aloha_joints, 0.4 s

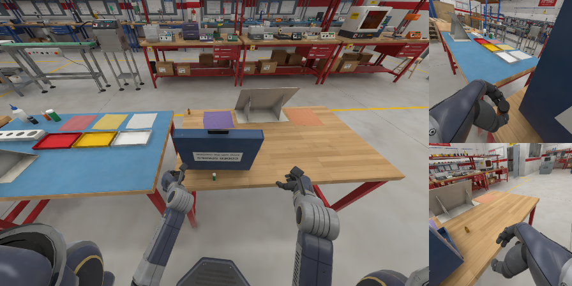R joints 34 -15 -29 135 -15 -68 63, 426 -238 199, 58 33 -75, 50 -86 0, 34, tips 15 23 124, 24 72 125, 6 72 125, -10 40 66, -21 39 59. L joints 17 -10 -31 109 -48 -64 113, 474 211 102, 69 -15 -71, -21 -98 1, 22, tips 15 -29 124, 23 -66 125, 6 -66 125, -10 -42 56, -22 -42 51. Torso joints 636. Base. Head 5 45. Camera 113 7 699, 70 6 -71, 9 -100 0
[0.292, -0.171, -0.550, 1.907, -0.834, -1.120, 1.976, 0.23, 0.015, -0.029, 0.124, 0.023, -0.066, 0.125, 0.006, -0.066, 0.125, -0.010, -0.042, 0.056, -0.022, -0.042, 0.051, 0.601, -0.254, -0.504, 2.351, -0.259, -1.195, 1.101, 0.35, 0.015, 0.023, 0.124, 0.024, 0.072, 0.125, 0.006, 0.072, 0.125, -0.010, 0.040, 0.066, -0.021, 0.039, 0.059, 0.636, 0.000, 0.000, 0.000, 0.089, 0.785]

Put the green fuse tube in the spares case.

[0.305, -0.297, -0.392, 2.172, -0.556, -1.021, 1.546, 0.07, 0.017, -0.047, 0.118, 0.022, -0.056, 0.122, 0.006, -0.058, 0.122, -0.010, -0.043, 0.056, -0.021, -0.041, 0.052, 0.601, -0.252, -0.504, 2.350, -0.259, -1.196, 1.102, 0.36, 0.015, 0.022, 0.124, 0.024, 0.072, 0.125, 0.006, 0.072, 0.125, -0.010, 0.040, 0.065, -0.021, 0.039, 0.059, 0.636, 0.000, 0.000, 0.000, 0.088, 0.785]
